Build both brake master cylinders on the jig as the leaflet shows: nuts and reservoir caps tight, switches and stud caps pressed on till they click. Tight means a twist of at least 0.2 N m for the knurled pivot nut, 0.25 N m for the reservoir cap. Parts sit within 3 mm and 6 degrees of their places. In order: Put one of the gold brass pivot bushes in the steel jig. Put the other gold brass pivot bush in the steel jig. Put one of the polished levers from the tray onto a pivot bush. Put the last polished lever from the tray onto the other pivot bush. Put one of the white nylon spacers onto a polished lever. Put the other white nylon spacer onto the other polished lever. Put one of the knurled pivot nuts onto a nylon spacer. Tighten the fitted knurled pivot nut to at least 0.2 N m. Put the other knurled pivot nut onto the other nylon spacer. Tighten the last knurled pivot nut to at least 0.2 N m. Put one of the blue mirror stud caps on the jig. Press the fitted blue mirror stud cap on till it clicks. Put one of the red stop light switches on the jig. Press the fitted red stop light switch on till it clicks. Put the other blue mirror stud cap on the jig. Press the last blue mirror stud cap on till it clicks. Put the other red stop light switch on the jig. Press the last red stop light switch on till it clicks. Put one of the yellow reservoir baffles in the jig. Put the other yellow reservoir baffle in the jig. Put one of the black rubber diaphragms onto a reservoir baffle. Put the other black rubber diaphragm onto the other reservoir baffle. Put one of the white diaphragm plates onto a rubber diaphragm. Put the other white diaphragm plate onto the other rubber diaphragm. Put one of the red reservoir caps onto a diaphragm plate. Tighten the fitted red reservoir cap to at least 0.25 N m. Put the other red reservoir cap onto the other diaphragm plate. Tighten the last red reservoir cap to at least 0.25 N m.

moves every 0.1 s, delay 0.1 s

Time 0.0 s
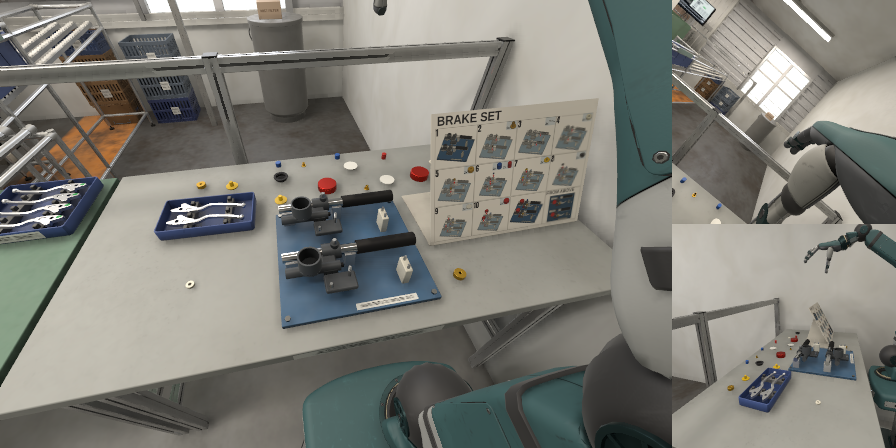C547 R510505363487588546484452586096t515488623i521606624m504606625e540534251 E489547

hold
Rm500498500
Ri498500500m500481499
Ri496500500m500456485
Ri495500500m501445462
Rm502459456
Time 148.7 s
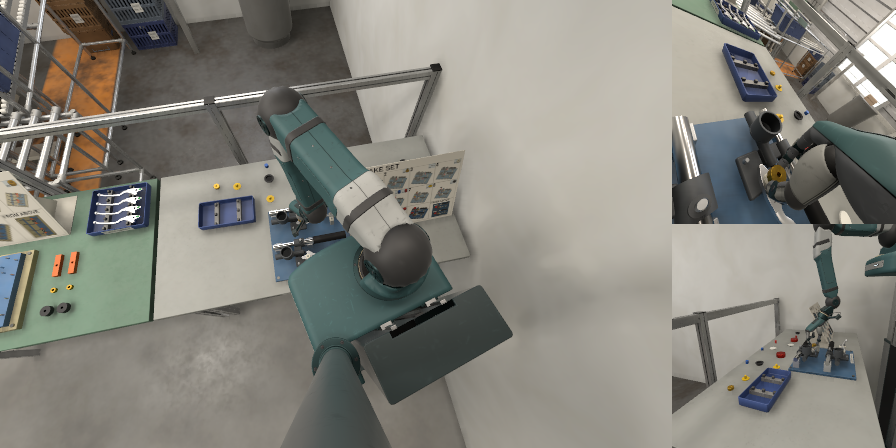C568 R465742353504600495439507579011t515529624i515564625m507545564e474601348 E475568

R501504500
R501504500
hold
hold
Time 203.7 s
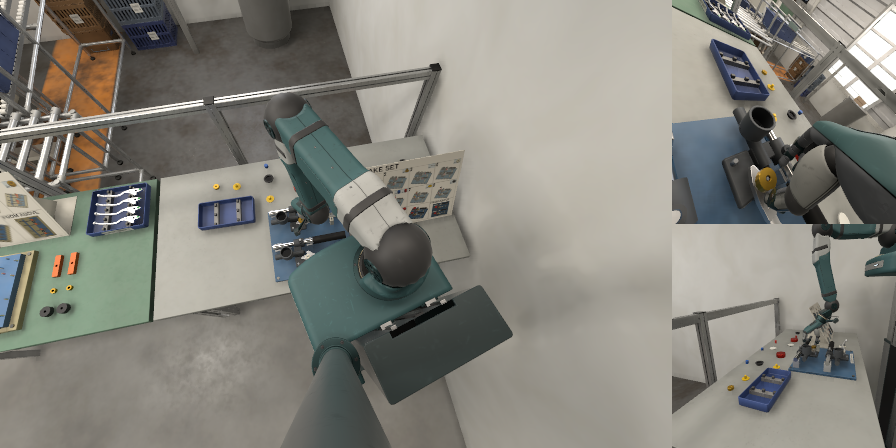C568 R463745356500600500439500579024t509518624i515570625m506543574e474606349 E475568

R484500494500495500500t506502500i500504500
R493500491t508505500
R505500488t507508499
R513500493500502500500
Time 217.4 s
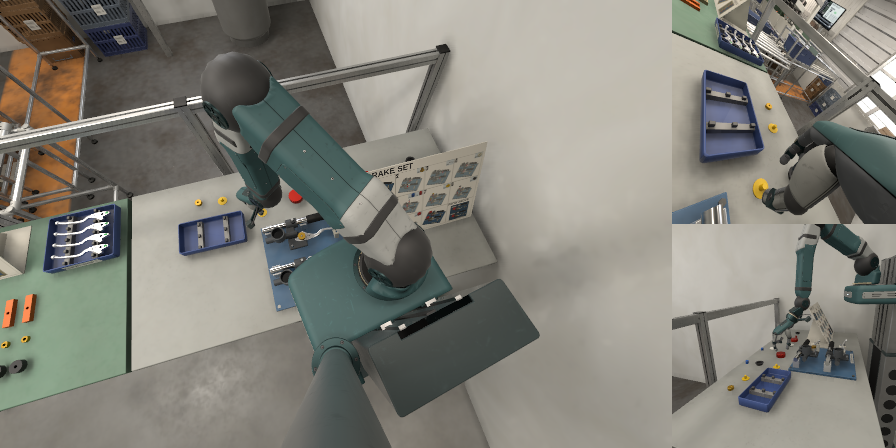C568 R429706348500600500420500560025t515519625i515574625m507543574e467567325 E475568

hold
hold
hold
hold
R490501504500499500500t501499500i500501500
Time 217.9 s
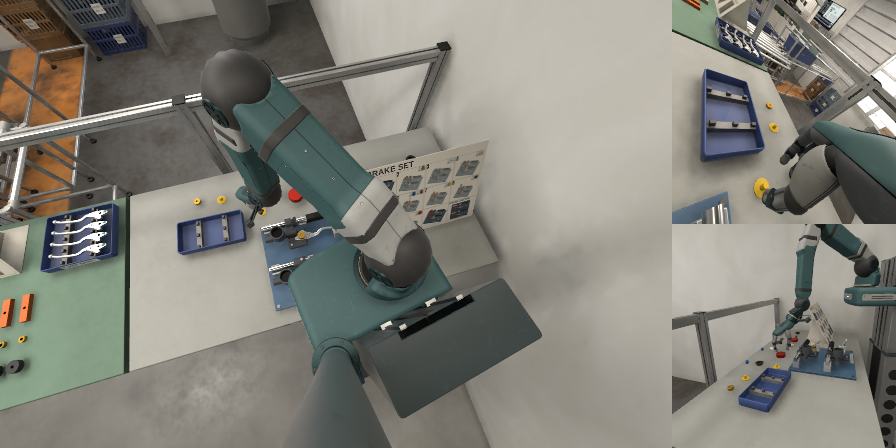C568 R429706348500600500420500560025t515519625i515574625m507543574e467567325 E475568

R477501509500498500500
R464502514500498500500
R455503517500497499500
R451501519500497499500
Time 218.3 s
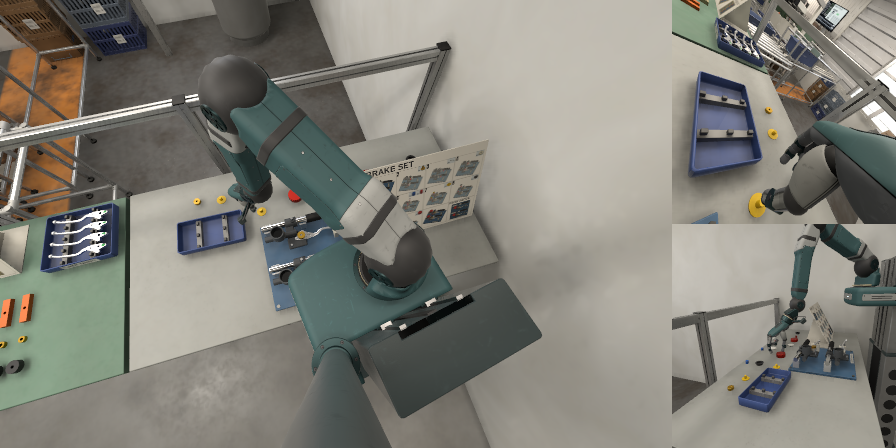C568 R418707353500600500418500558026t515518625i515575625m507543574e464571324 E475568

R450499518499497499500
R451498516499498499500
R451498515499498500500
R451499514500497500500
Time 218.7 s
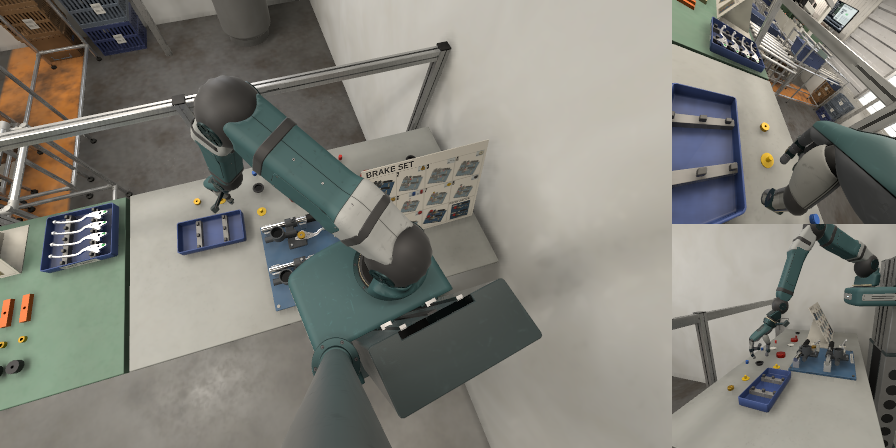C568 R394707361503600498416503554026t515518625i515575625m507543574e459579324 E475568

R452501513500497500500
R453506514500498500500
R455512514501498501500
R462516512501499503500
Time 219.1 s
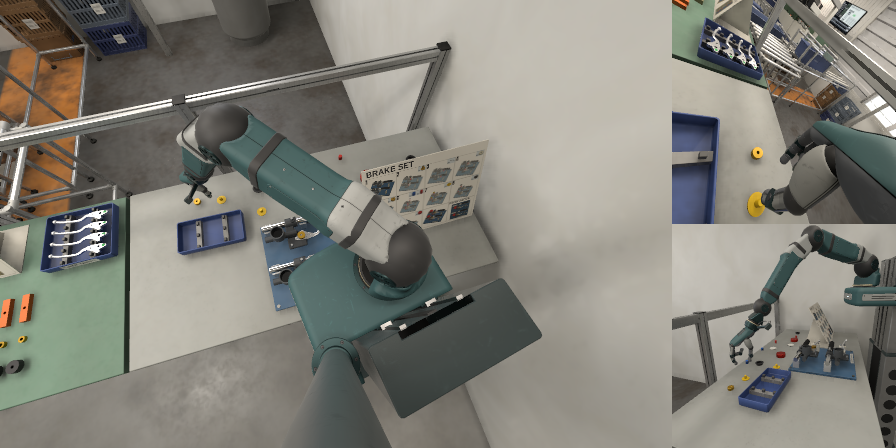C568 R377708366504600498414504551026t515518625i515575625m507543574e454594324 E475568

R471518509502499503500
R483518506
R492516503501500502500
R497511501
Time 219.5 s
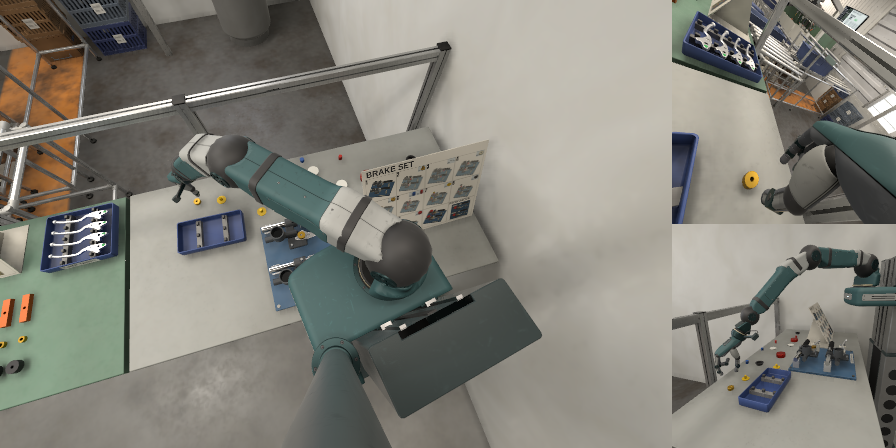C568 R366716370502600499413502550026t515518625i515575625m507543574e452609324 E475568

R500507500
R500504500
hold
hold
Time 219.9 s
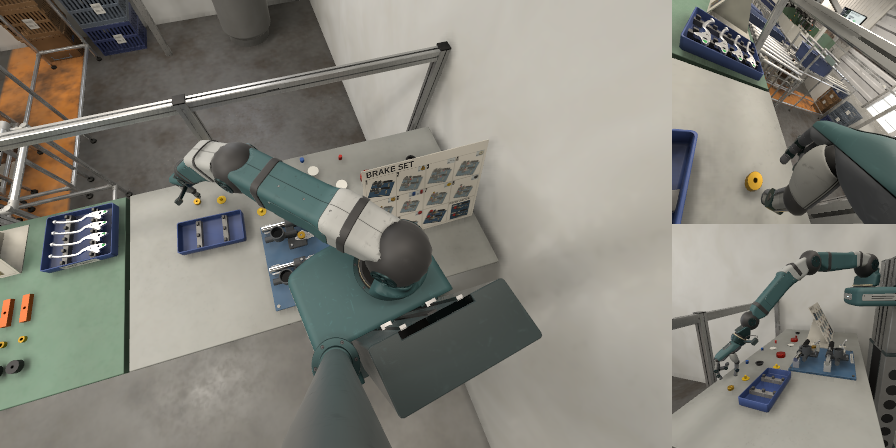C568 R365718370500600500413500550026t515518625i515575625m507543574e452611324 E475568

hold
hold
R499510495500499500500
R498520491
R498524492500499500500
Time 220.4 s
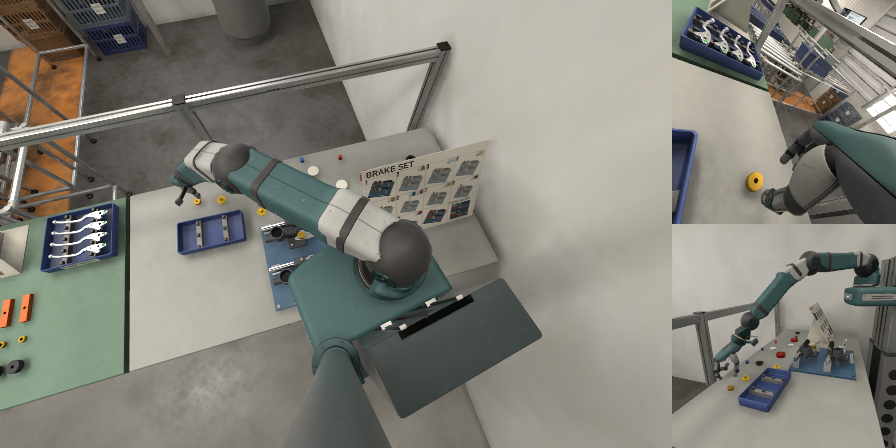C568 R365721368500600500413501549026t515518625i515575625m507543574e452615323 E475568

R499519497
R500514499
R501510500
R500507500
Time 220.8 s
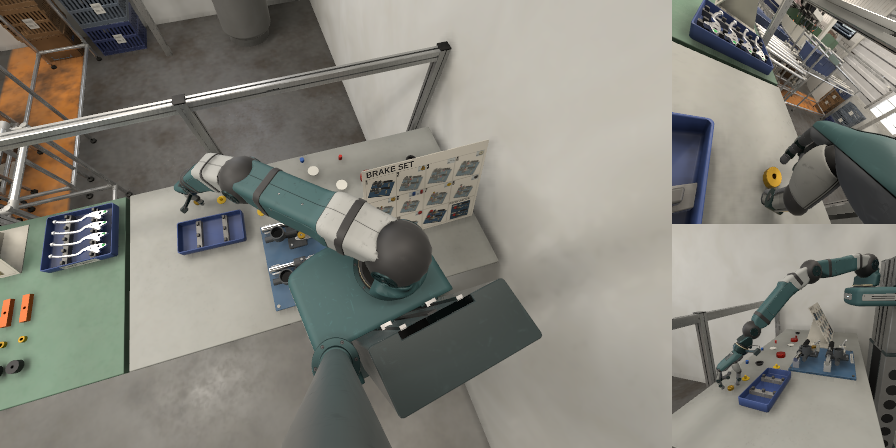C568 R365729367500600500413501549026t515518625i515575625m507543574e452622323 E475568

R500504501
R500503500
hold
hold
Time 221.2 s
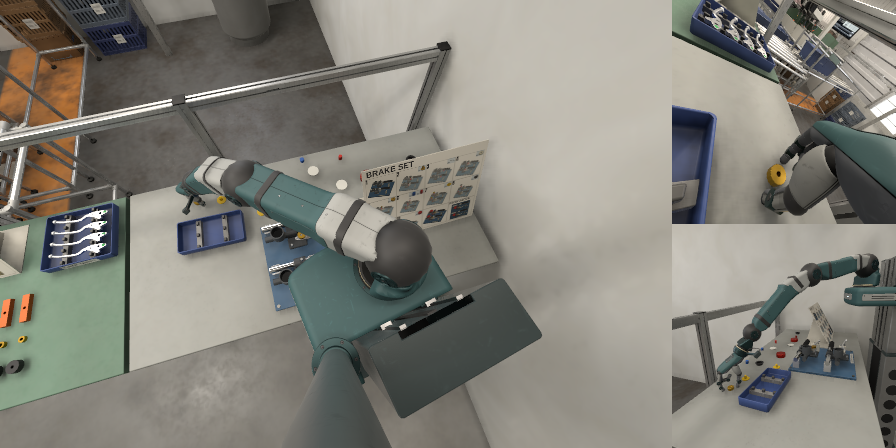C568 R365730367500600500413500549026t515518625i515575625m507543574e452623323 E475568

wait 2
R500500499t500501500
R500499499
R500499500
hold
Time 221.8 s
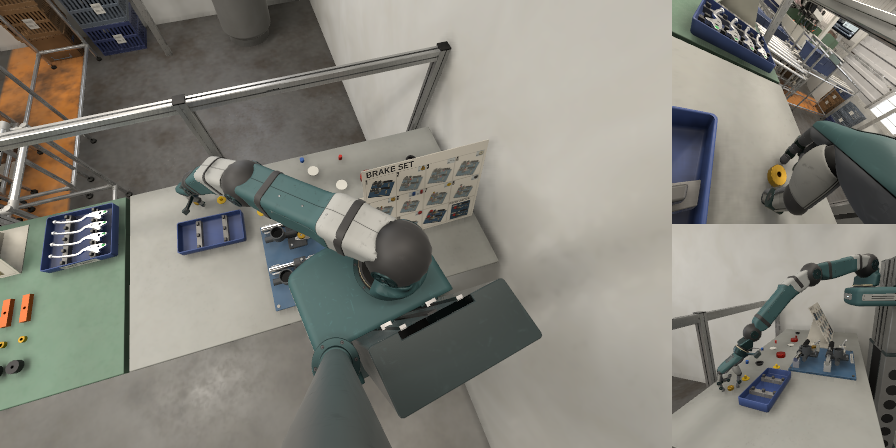C568 R365730367500600500413500549025t515519625i515575625m507543574e452623323 E475568

Rt500505500i500495500
hold
Rt500505500i500495500
Rt500505500i500495500
Ri500495500
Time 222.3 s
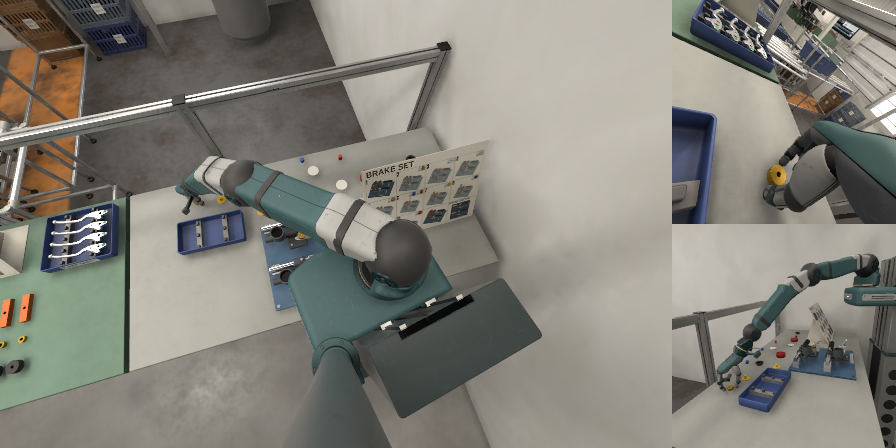C568 R365730367500600500413500549017t516525625i515569625m507543574e452623323 E475568

Rt500505500i500495500
Rt499505500i500495500
Rt499502500i500495500
Rt500503499i500497499
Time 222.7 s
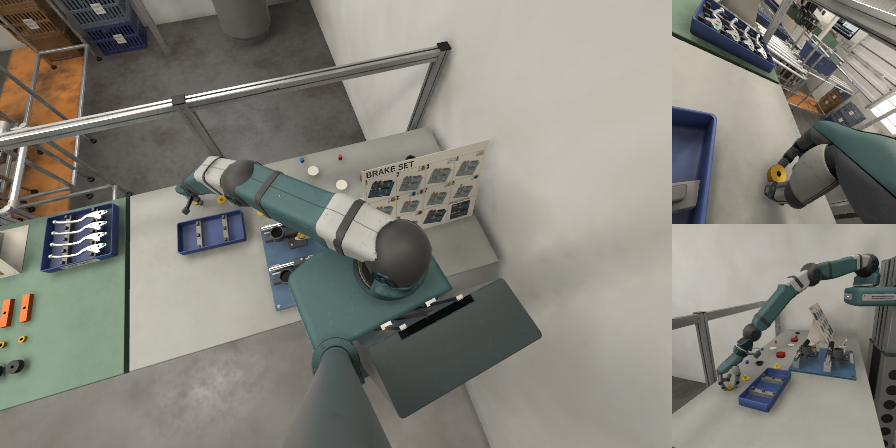C568 R365730367500600500413500549012t515528625i515565626m507543574e452623323 E475568

Rt501508497i501492497m500500498
Rt502514496i502488496m500500497
R500500500m500500497
Rm500500497
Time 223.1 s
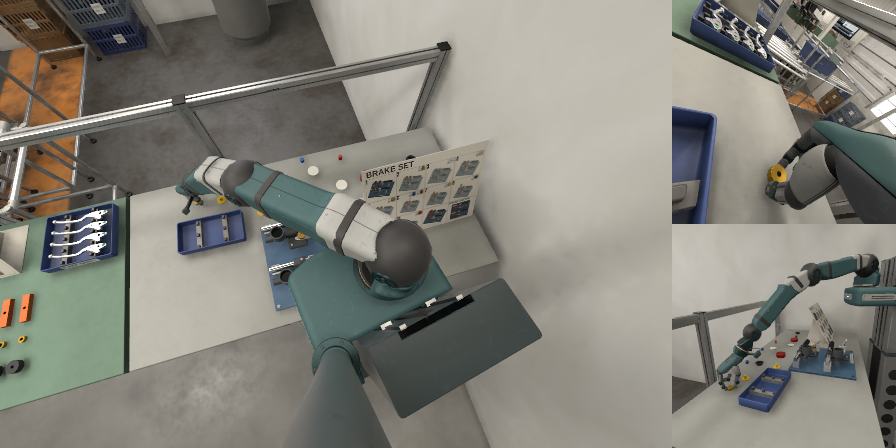C568 R365730367500600500413500549010t515529624i515564625m507543571e452623323 E475568

Rm500500497
Rm500500497
hold
Rm500500497
hold
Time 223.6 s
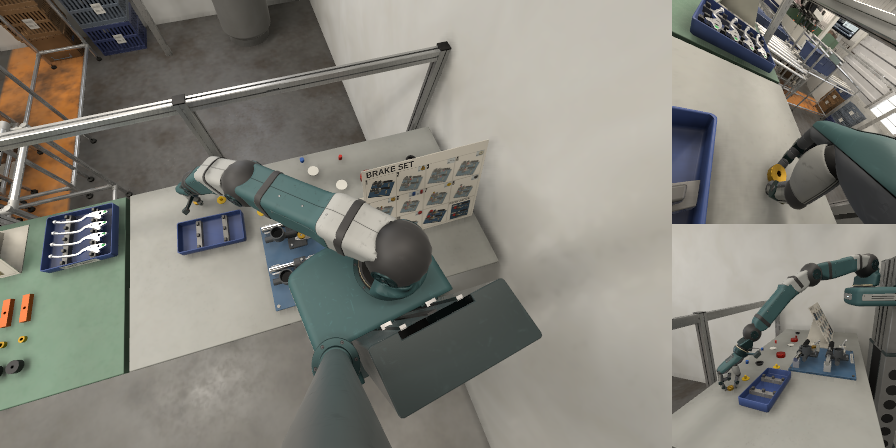C568 R365730367500600500413500549010t515529624i515564625m507543567e452623322 E475568

Rm500500497
R501494500
R501483499501500501500m500501498
R508474492501499501500
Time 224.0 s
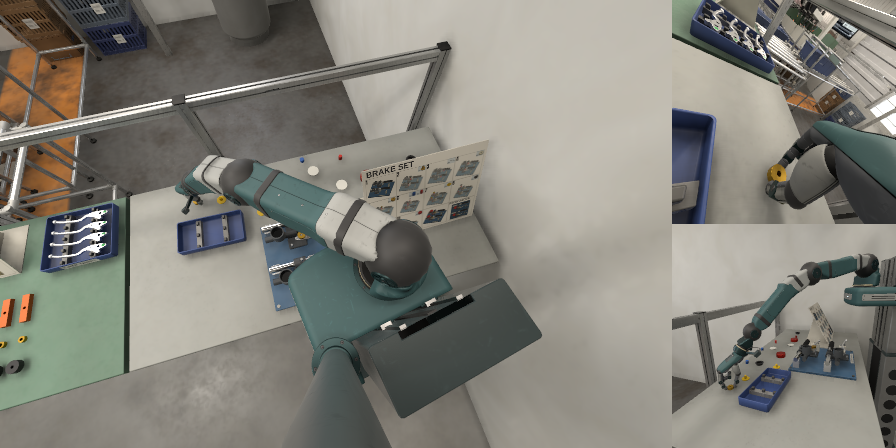C568 R365726367499600501413499549010t515529624i515564625m507544564e452619323 E475568

R519469481501498501500
R529469472500498500500
R532471468499498499500
R532473467499498498500
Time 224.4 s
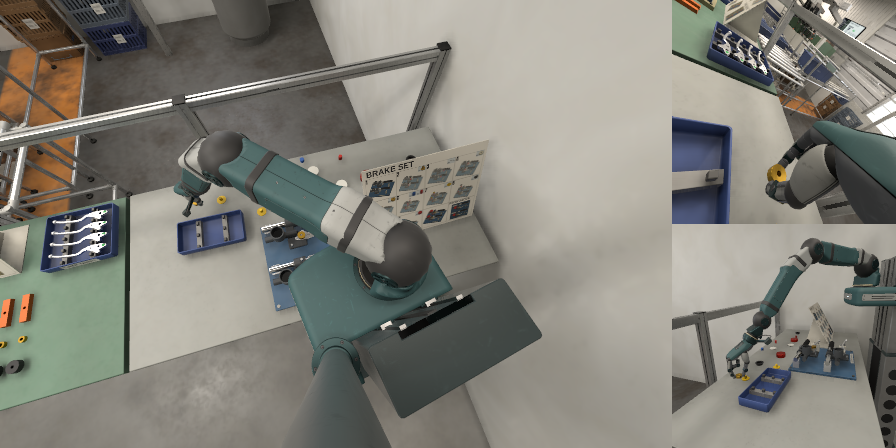C568 R375714357498600501411498546010t515529624i515564625m507544564e452594320 E475568

R532475467499497497500
R534477465499497497500
R536480464499497498500
R537482465499497499500
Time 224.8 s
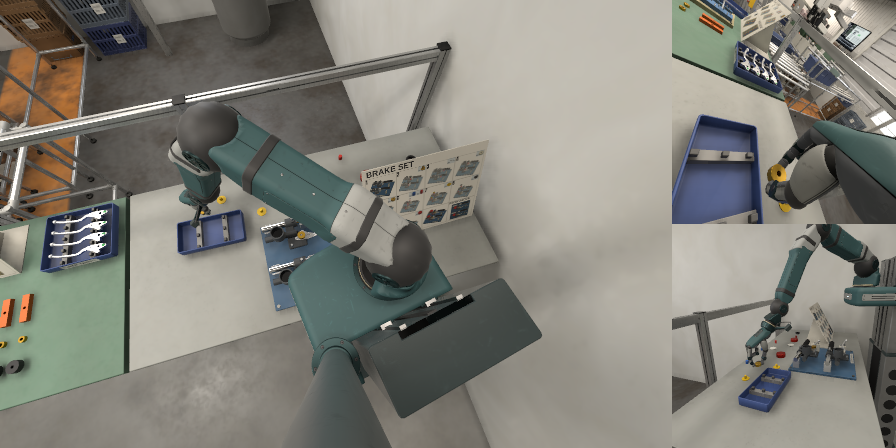C568 R389705343500600500409500542010t515529624i515564625m507544564e456575315 E475568

R539483466500497500500
R540483467
R542483468500498500500
R538484471500498500500
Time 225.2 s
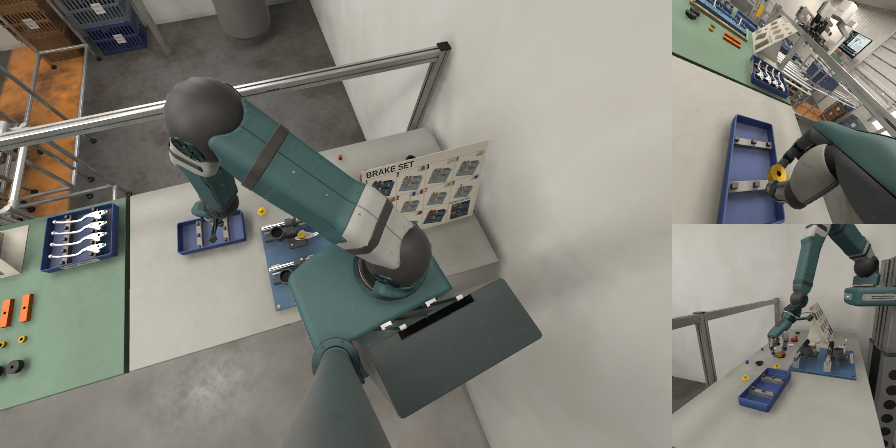C568 R408696327499600501408499539010t515529624i515564625m507544564e462562309 E475568

R531486477499498499500
R520491485
R509496493
hold
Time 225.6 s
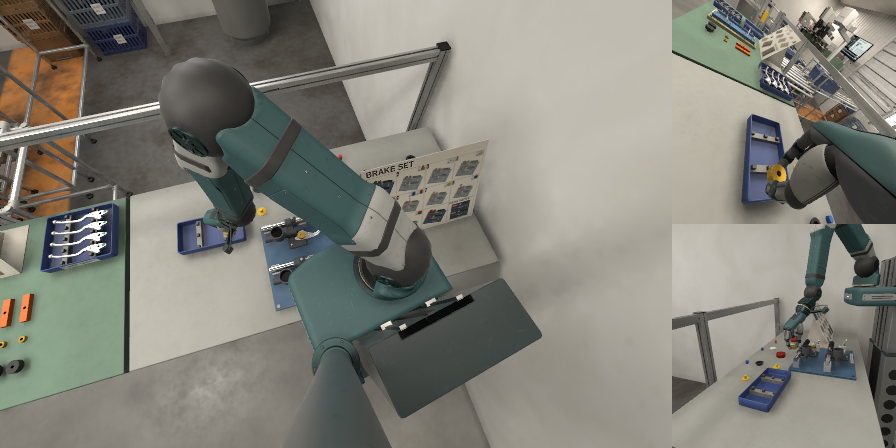C568 R416693322500600500407500537010t515529624i515564625m507544564e466556306 E475568

hold
hold
hold
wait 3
B497500497
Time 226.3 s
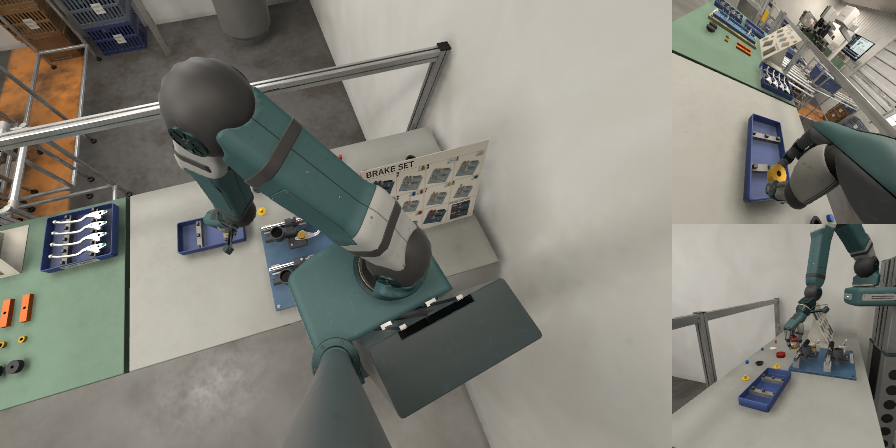C568 R416693322500600500407500537010t515529624i515564625m507544564e466556306 E475568

B488500490
B475500479
R502499499 B461501471
B450501463
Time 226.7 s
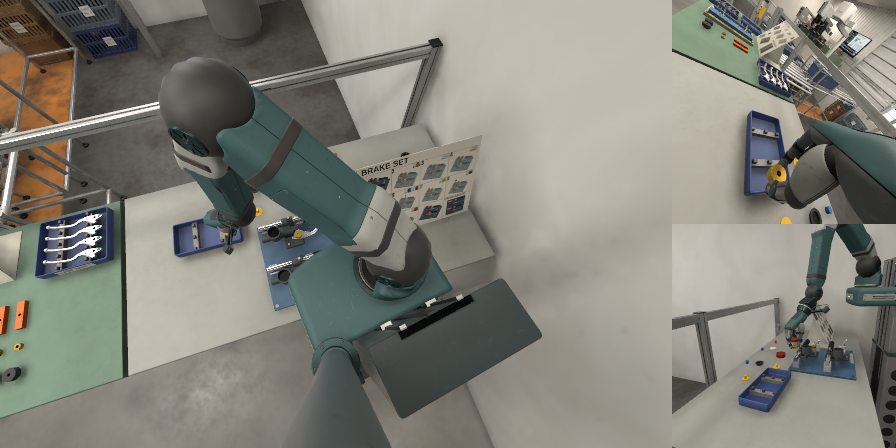C568 R416693322500600500407500537010t515529624i515564625m507544564e468556303 E475568

B443502456
B439502450
B437503447
B438503448
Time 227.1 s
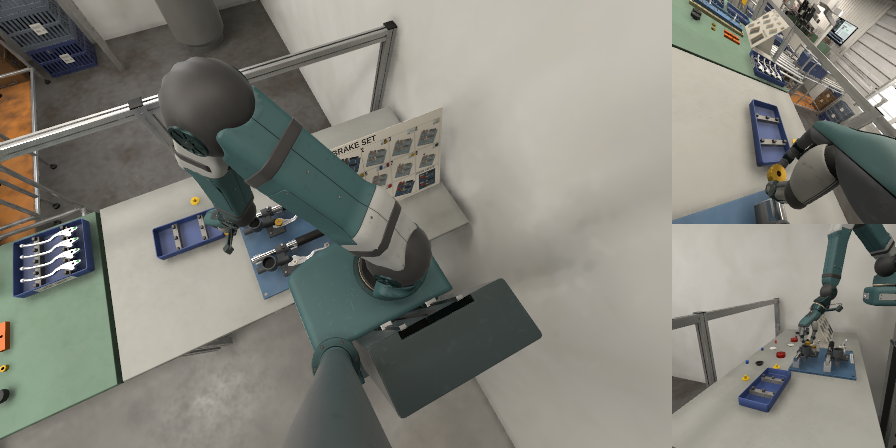C568 R416693322500600500407500538010t515529624i515564625m507544564e466556305 E475568

R500499501 B443502452
R500500501 B451501460
B462501467
R499501501500500500500 B474500477
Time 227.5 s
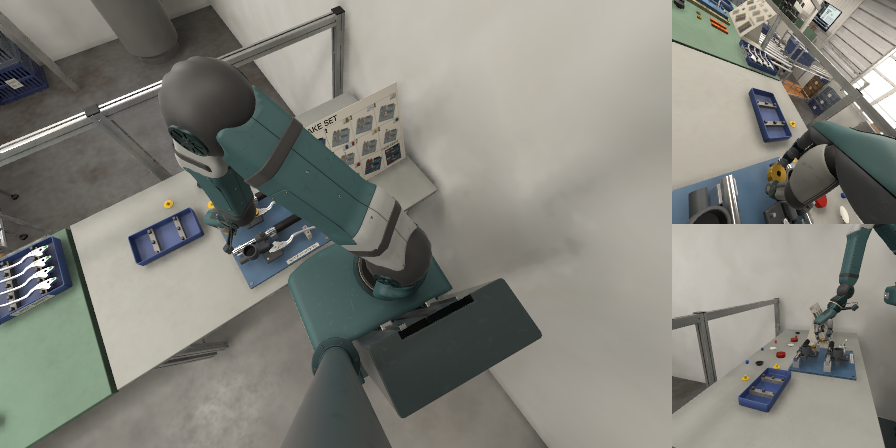C568 R416693323500600500407500538010t515529624i515564625m507544564e467556306 E475568

B488500489
R499500500
hold
hold
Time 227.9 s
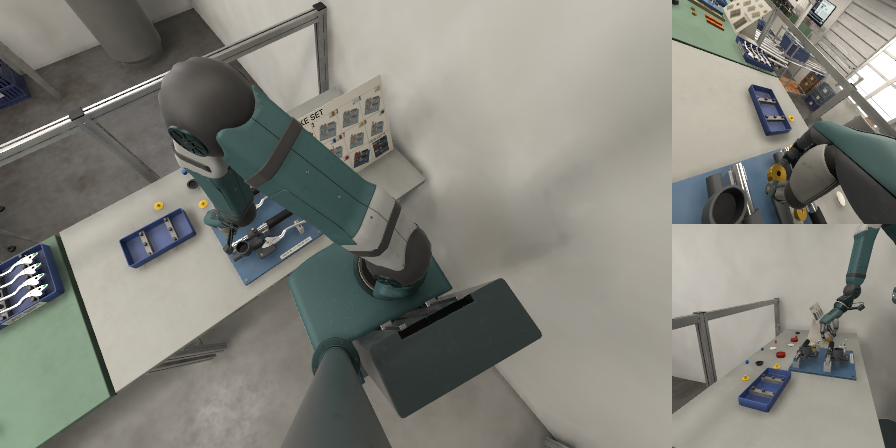C568 R416693322500600500407500537010t515529624i515564625m507544564e466556306 E475568

hold
hold
hold
R510500499 B500500500
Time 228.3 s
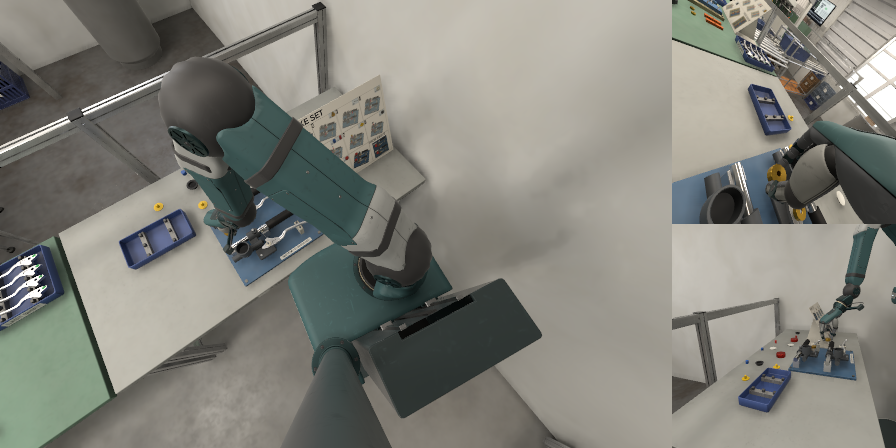C568 R416693322500600500407500537010t515529624i515564625m507544564e466556306 E475568

R522500497500501500500
R534500495500503500500
R541502494499503499500
R543507495499503499500
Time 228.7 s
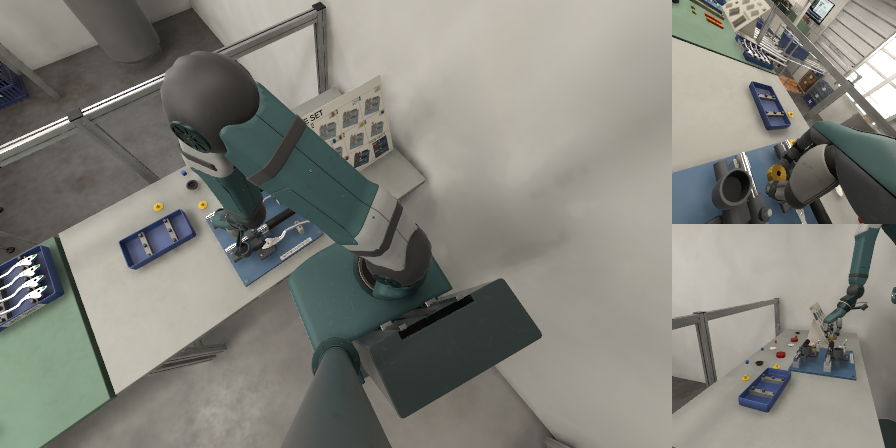C568 R426693320500600500408500540010t515529624i515564625m507544564e469554307 E475568

R541513496500504499500
R532519497500503500500
R521522498500502500500
R510520499500501500500
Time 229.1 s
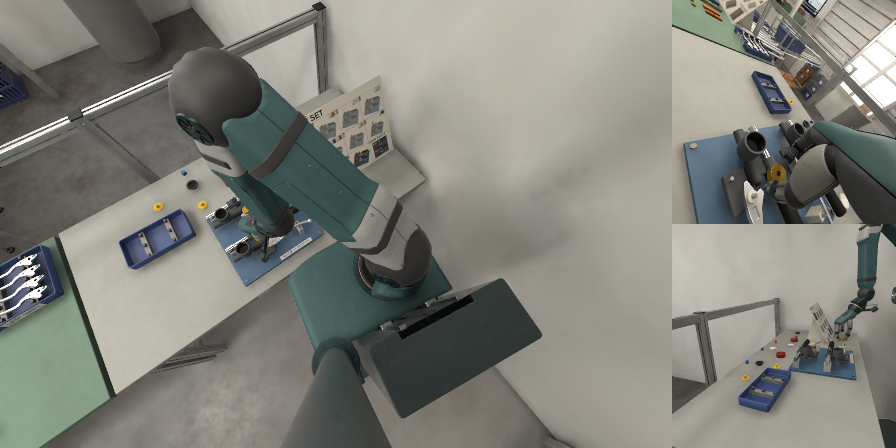C568 R441699318500600500410500544010t515529624i515564625m507544564e465560311 E475568

R503516500
R501510500
R500506500
hold
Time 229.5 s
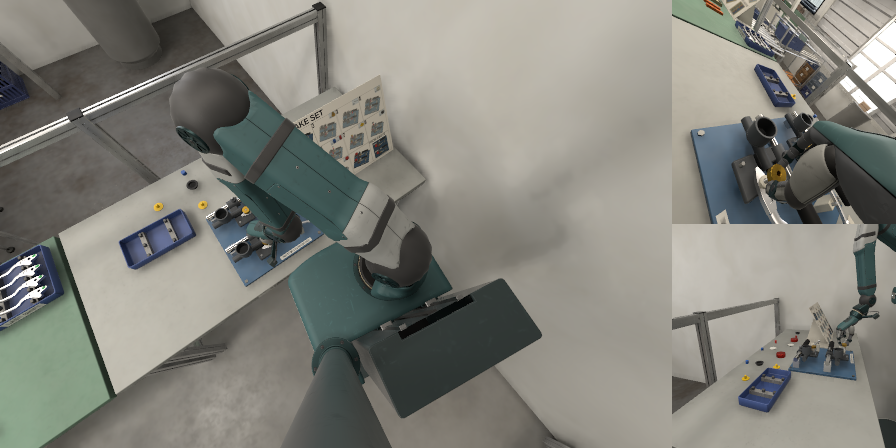C568 R443705318500600500410501544010t515529624i515564625m507544564e462565313 E475568

R500501500
hold
R501500501
hold
hold
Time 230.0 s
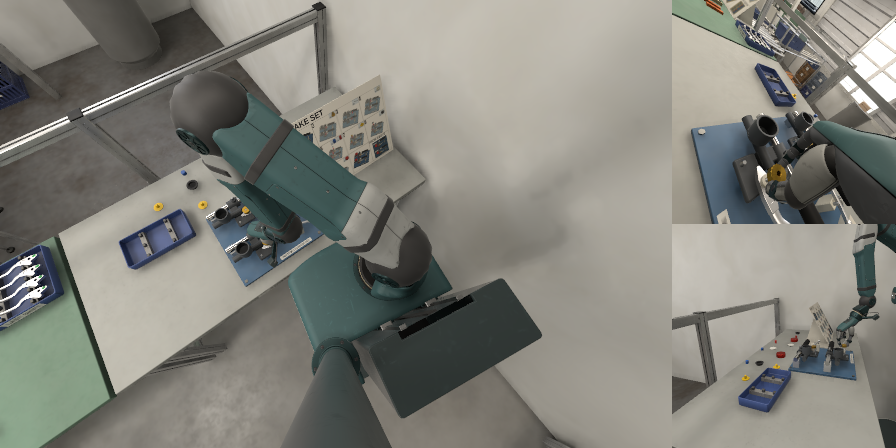C568 R443706318500600500410500544010t515529624i515564625m507544564e462565313 E475568

hold
R500501500
R500502501
R500503501
R500504501500500501500
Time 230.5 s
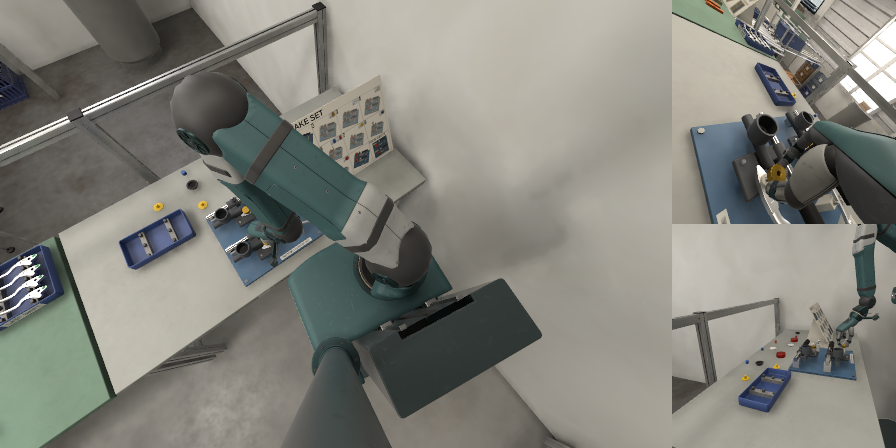C568 R443707319501600500410501545010t515529624i515564625m507544564e461566314 E475568

R500505501
R500504500
R500504500500500500500
R501504500
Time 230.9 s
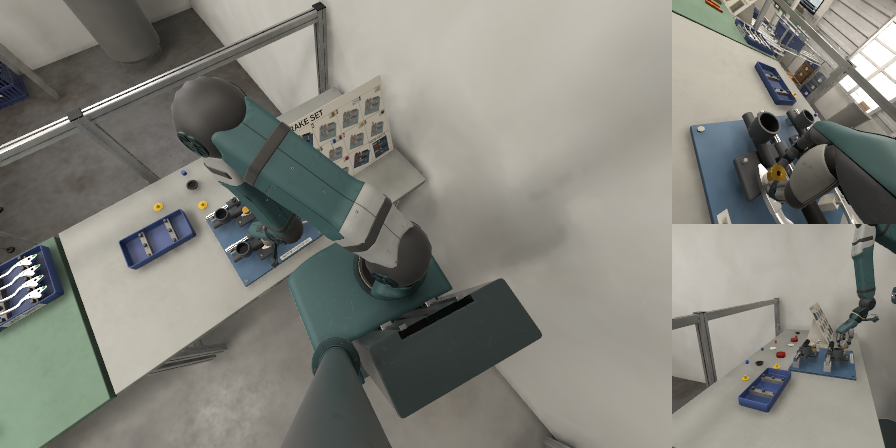C568 R443709319500600500411500545010t515529624i515564625m507544564e460568314 E475568

R501504500
R500504500
R500503500
hold
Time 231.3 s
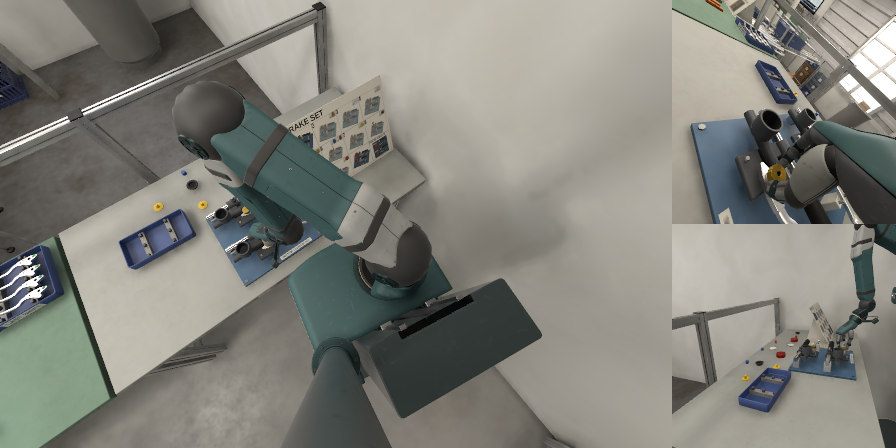C568 R443710319500600500411500545010t516529624i515564625m507544564e459570315 E475568

hold
Rt500507498i501493498m500500501
Rt500496500i500504500m500500502
Rt498495500i501505500m500500503
Rt493497500i506503500m500500503
Rt488502500i512498500
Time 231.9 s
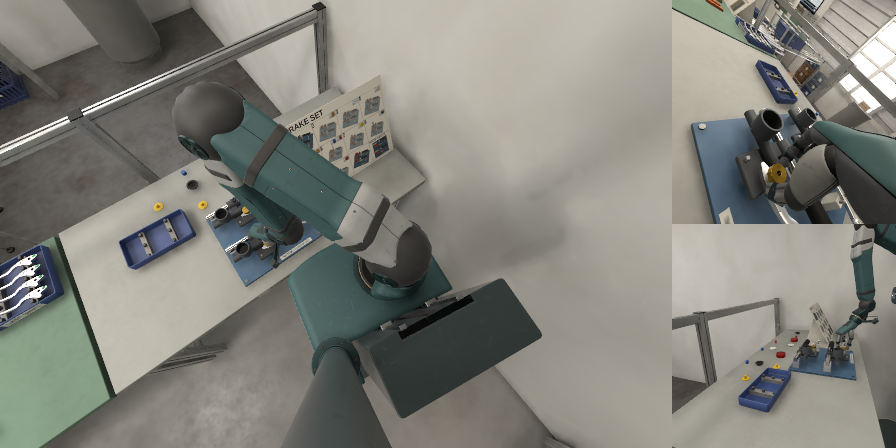C568 R443710319500600500411500545016t511525624i519568625m507544567e459570315 E475568

Rt486506500i514494500m500500502
Rt490508500i510493500
Rt499509500i502491499m500500502
Rt507513499i495488497
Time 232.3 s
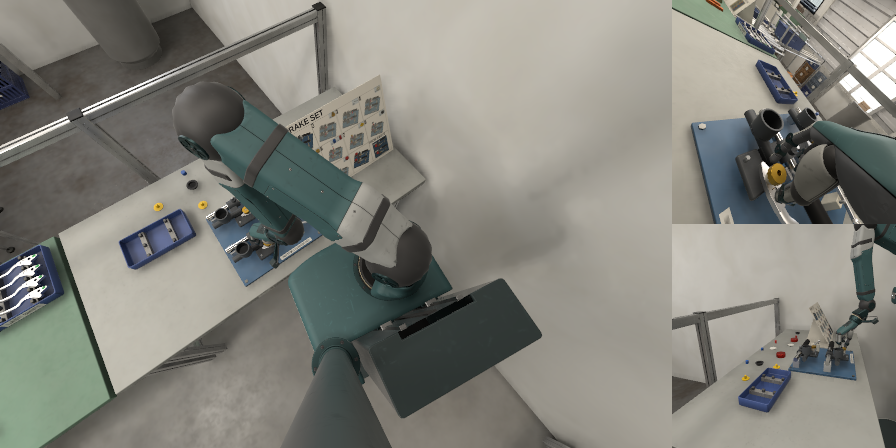C568 R443710319500600500411500545005t500533624i531561625m507544569e459570315 E475568

Rt511514498i493486496
Rt511508499i493489497
Rt511507499m500500501
Rt512508499i494490496
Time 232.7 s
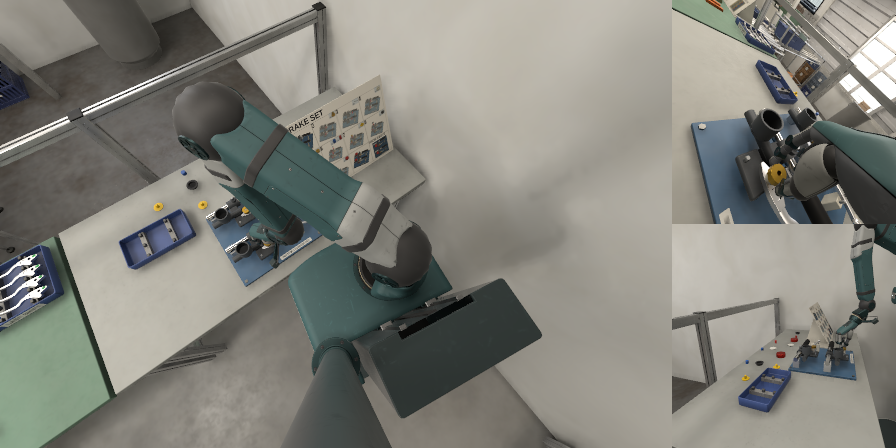C568 R442710319500600500411500545003t504534625i527560626m507544570e459570315 E475568

Rt511509497i494489495
Rt511510497i494489495
Rt511511496i494488495
Rt511512496i495488495
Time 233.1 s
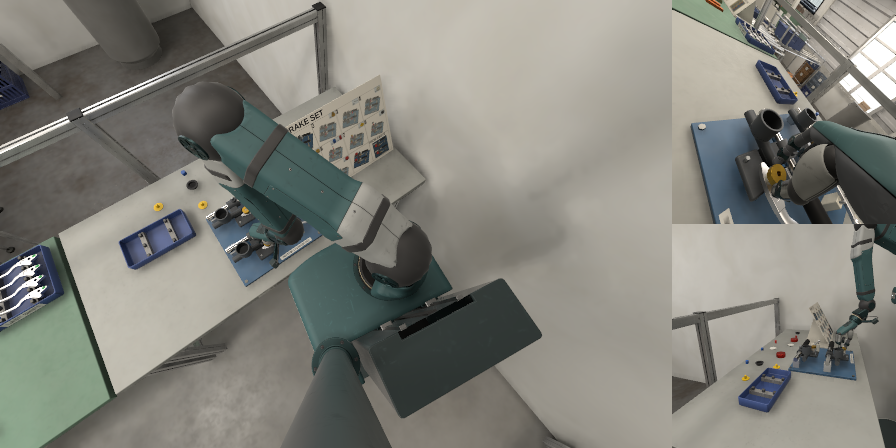C568 R443710319500600500411500545008t508531625i523562626m507544570e459570315 E475568

Ri496487495
Rt509514496
Rt501499500i499501500
Rt499496500i500504500
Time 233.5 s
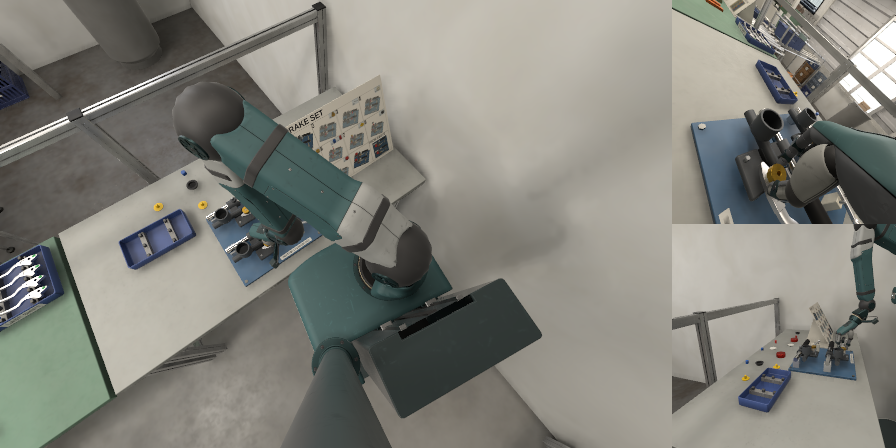C568 R443710319500600500411500545010t513529625i518564625m507544570e459570315 E475568

Rt498495499i501504499
R500500500t495497499i504502499
Rt491501500i508499500
Rt489505500i511495500
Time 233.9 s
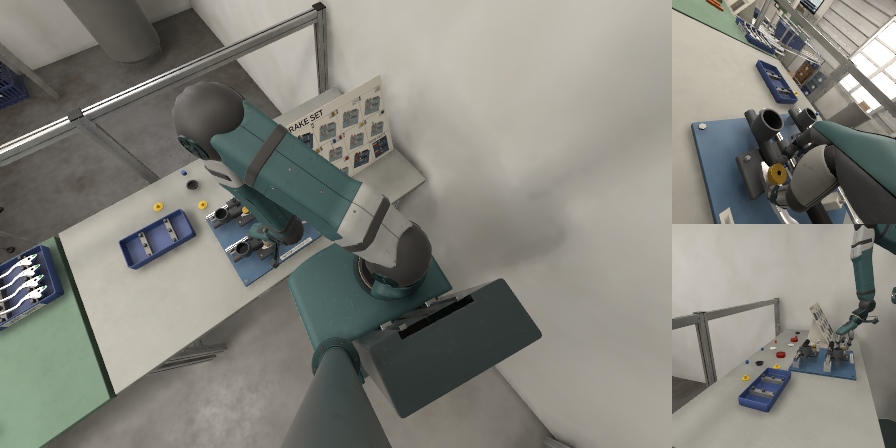C568 R443710319500600500411500545015t506526624i524567625m507544570e459570315 E475568

Rt490507500i509494500
Rt497508500i504492500
Rt505511499i497489498
Rt511514498i493486496
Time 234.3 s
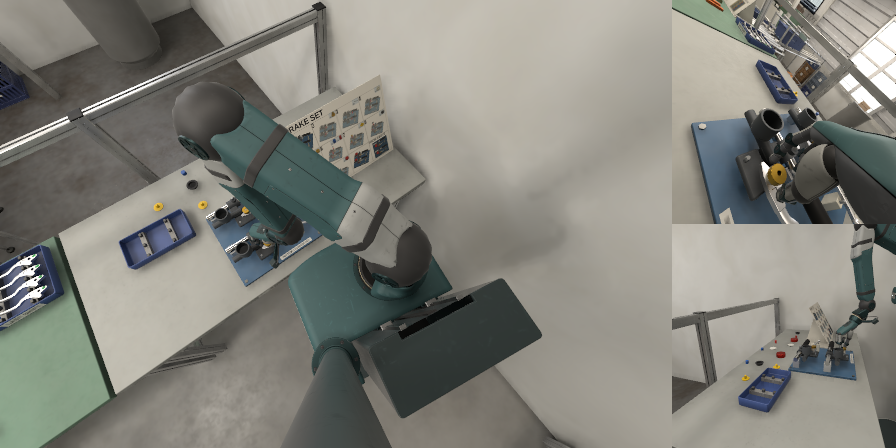C568 R443710319500600500411500545002t502535624i530559625m507544570e459570315 E475568

Rt512509499
hold
Ri494490496
hold
Rt510509499
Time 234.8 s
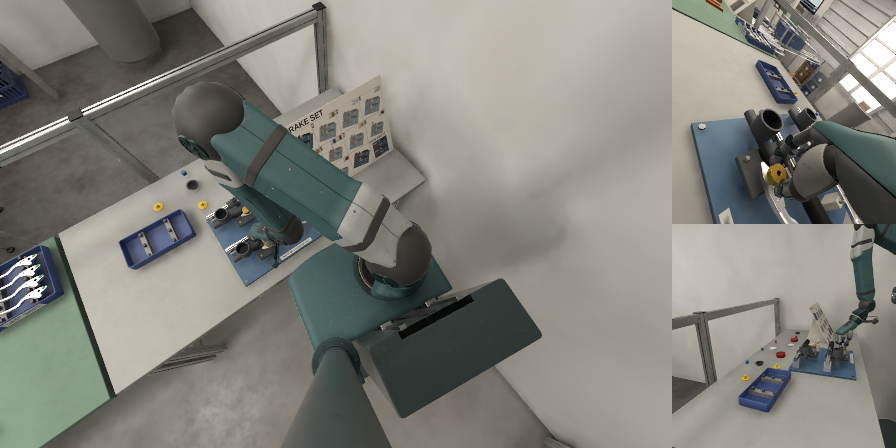C568 R443710319500600500411500545003t504534625i527560625m507544570e459570315 E475568

Ri496489496
hold
Ri496489496
hold
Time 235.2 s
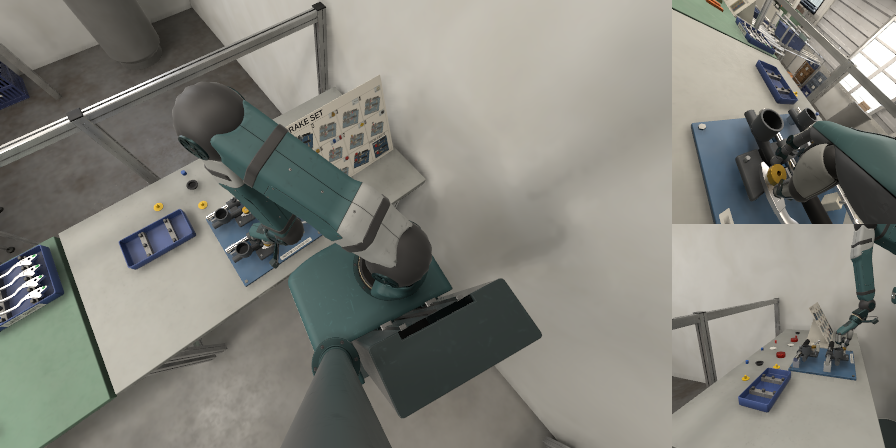C568 R443710319500600500411500545004t505533625i527560625m507544570e459570315 E475568

Rt507513497i495487495
Rt503508498i498492497
Rt498500499i502500499
Rt496497500i503502500
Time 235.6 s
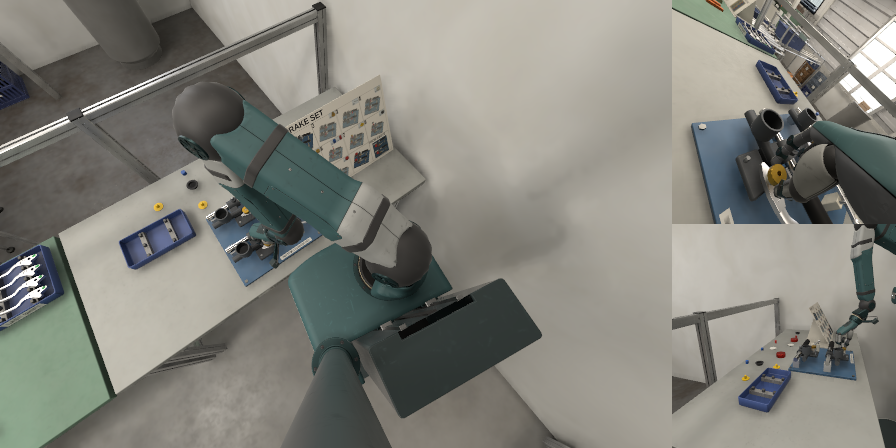C568 R443710319500600500411500545005t503533624i528561625m507544570e459570315 E475568

Rt499495500i500504500
Rt505493500i495506500
Rt511494500i490506500
Rt513495500i488504500
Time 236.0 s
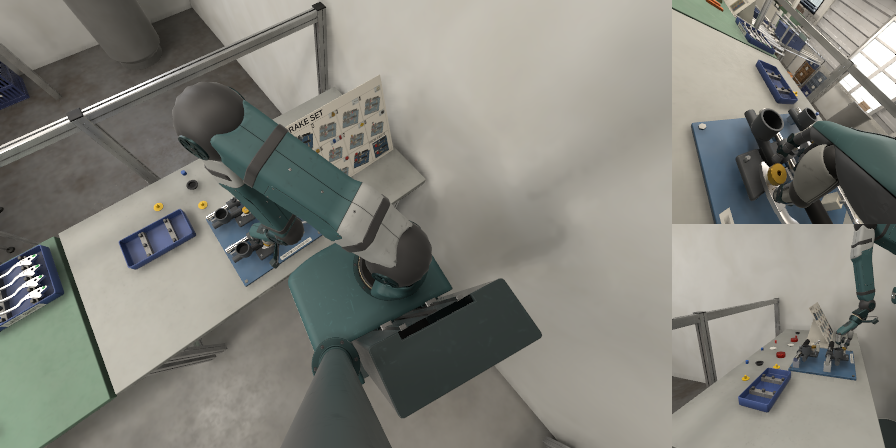C568 R443710319500600500411500545015t509526624i521568625m507544570e459570315 E475568

Rt498501500i501499500
Rt499500500i500500501m500499502
Rt503499500i497501500m499499504
Rt507497500i495502500
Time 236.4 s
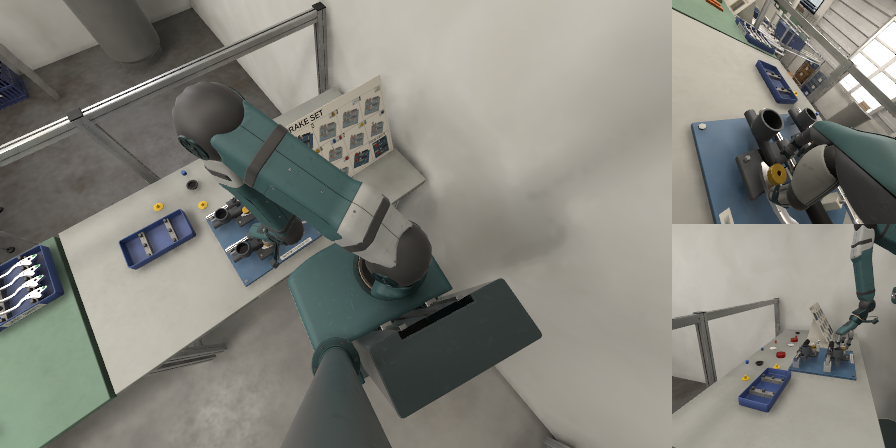C568 R443710319500600500411500545016t512525625i518569626m506543573e459570315 E475568

R499500498500499500500t504494500i496506500
R497500495i498505500
R497500495500498500500
R497500495t500502500i499498500
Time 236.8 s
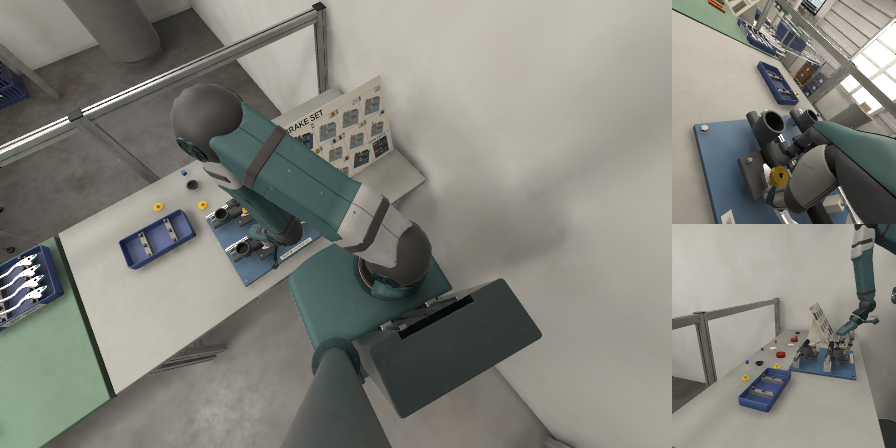C568 R442710317500600500410500543023t515520625i515574626m506543574e459570314 E475568

R503500493500499500500t501506499i500495499
R510500491500499500500t501503500i500498500
R512500497500501500500i500499500
R509500509500504500500t500499500
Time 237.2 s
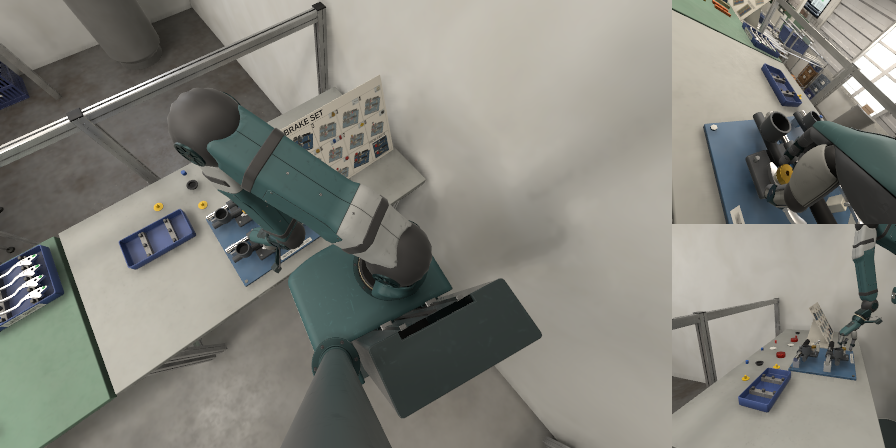C568 R445710316500600500410500543021t515524624i516575626m506543574e458571313 E475568

R510500514500505500500i500496499
R514500514500505499500i500493499
R506500513500504499500i500491499
R491500512i500491499
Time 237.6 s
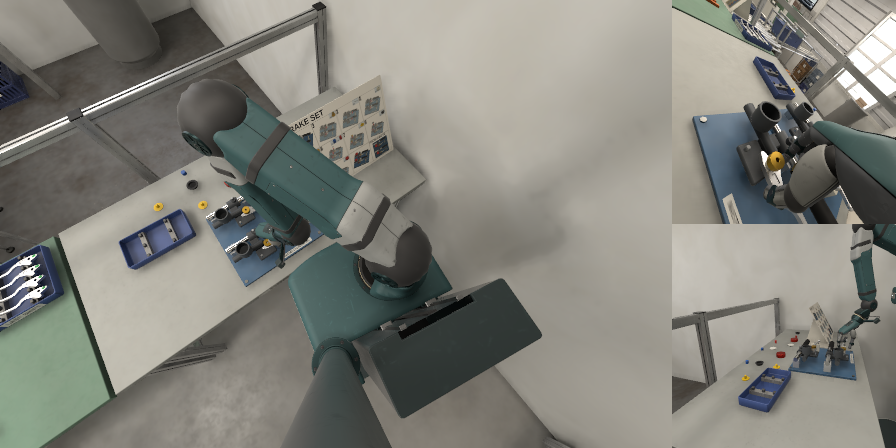C568 R447710320500600500412500548019t515523624i515572625m506543574e460571317 E475568

R481500509500500500500
R480500506500499500500i500501500
R486500498500497500500
R491499489500495500500
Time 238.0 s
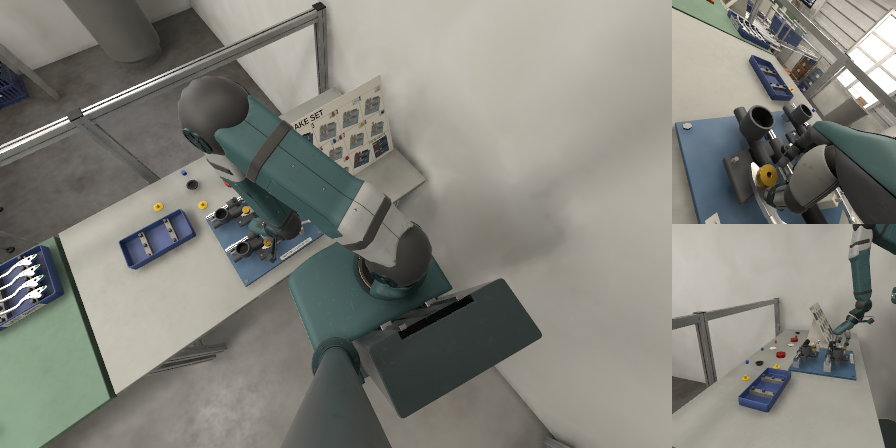C568 R440710322501600500411501546022t512519624i515569625m506543574e460570316 E475568

R490499485500495501500i500501500
R486500487500495501500t505506500
R494500489t506509500
R509499490t505512499
